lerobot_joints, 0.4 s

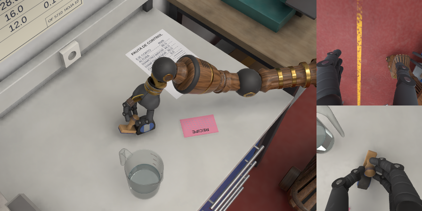R joints 70 43 49 20 -97 62, 671 -694 100, 41 -17 -90, -8 -98 15, 22, tips 0 -19 145, 23 9 144, 0 21 147, -23 14 146. L joints -32 134 45 -38 92 -121, 509 688 204, 0 0 -100, 0 -100 0, 126, tips 0 76 145, 23 -74 147, 0 -74 147, -23 -74 147. Torso joints 572. Camera 1192 -163 1310, -42 -35 -84, -66 75 2
{"right_j1.pos": 70.5, "right_j2.pos": 43.4, "right_j3.pos": 48.8, "right_j4.pos": 20.3, "right_j5.pos": -97.3, "right_j6.pos": 61.7, "right_grip.pos": 17, "right_thumb_x.pos": 0.0, "right_thumb_y.pos": -19.0, "right_thumb_z.pos": 145.1, "right_index_x.pos": 23.0, "right_index_y.pos": 9.4, "right_index_z.pos": 144.0, "right_middle_x.pos": 0.0, "right_middle_y.pos": 20.6, "right_middle_z.pos": 147.2, "right_ring_x.pos": -23.0, "right_ring_y.pos": 14.2, "right_ring_z.pos": 146.1, "left_j1.pos": -31.6, "left_j2.pos": 133.5, "left_j3.pos": 45.0, "left_j4.pos": -38.2, "left_j5.pos": 92.5, "left_j6.pos": -120.9, "left_grip.pos": 100, "left_thumb_x.pos": 0.0, "left_thumb_y.pos": 75.7, "left_thumb_z.pos": 144.9, "left_index_x.pos": 23.0, "left_index_y.pos": -74.1, "left_index_z.pos": 146.5, "left_middle_x.pos": 0.0, "left_middle_y.pos": -74.1, "left_middle_z.pos": 146.5, "left_ring_x.pos": -23.0, "left_ring_y.pos": -74.1, "left_ring_z.pos": 146.5, "t1.pos": 571.8}

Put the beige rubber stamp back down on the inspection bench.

{"right_j1.pos": 76.8, "right_j2.pos": 41.6, "right_j3.pos": 42.0, "right_j4.pos": 15.8, "right_j5.pos": -95.8, "right_j6.pos": 59.2, "right_grip.pos": 6, "right_thumb_x.pos": 0.0, "right_thumb_y.pos": -5.2, "right_thumb_z.pos": 140.2, "right_index_x.pos": 23.0, "right_index_y.pos": 9.3, "right_index_z.pos": 144.0, "right_middle_x.pos": 0.0, "right_middle_y.pos": 4.4, "right_middle_z.pos": 141.9, "right_ring_x.pos": -23.0, "right_ring_y.pos": 8.9, "right_ring_z.pos": 144.3, "left_j1.pos": -31.5, "left_j2.pos": 133.5, "left_j3.pos": 45.1, "left_j4.pos": -38.2, "left_j5.pos": 92.5, "left_j6.pos": -120.8, "left_grip.pos": 100, "left_thumb_x.pos": 0.0, "left_thumb_y.pos": 75.7, "left_thumb_z.pos": 144.9, "left_index_x.pos": 23.0, "left_index_y.pos": -74.1, "left_index_z.pos": 146.5, "left_middle_x.pos": 0.0, "left_middle_y.pos": -74.1, "left_middle_z.pos": 146.5, "left_ring_x.pos": -23.0, "left_ring_y.pos": -74.1, "left_ring_z.pos": 146.5, "t1.pos": 571.8}
